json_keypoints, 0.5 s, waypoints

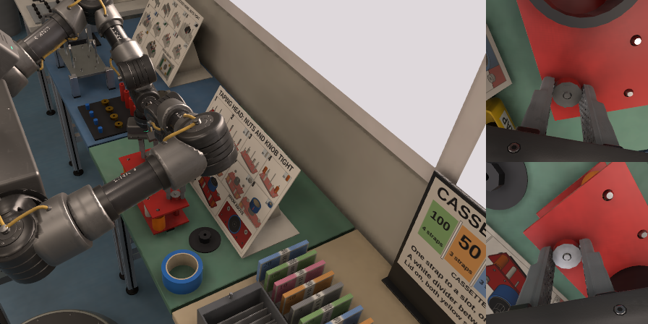R 457 -22 100, 0 1 -100, -91 41 1, 27. L 456 168 98, 0 0 -100, -91 42 0, 27. Camera 105 -903 1064, 40 63 -66, 87 -49 6
{"right": {"points": [457.1, -24.1, 220.0, 478.1, -32.1, 99.8, 435.0, -12.9, 100.2]}, "left": {"points": [456.2, 167.4, 218.5, 434.6, 177.8, 98.6, 477.5, 157.9, 98.4]}}

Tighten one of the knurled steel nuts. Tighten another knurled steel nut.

{"right": {"points": [456.6, -23.9, 220.1, 463.7, -29.1, 100.0, 449.2, -15.3, 100.3]}, "left": {"points": [456.0, 167.1, 218.8, 448.8, 174.3, 98.9, 463.3, 160.5, 98.8]}}
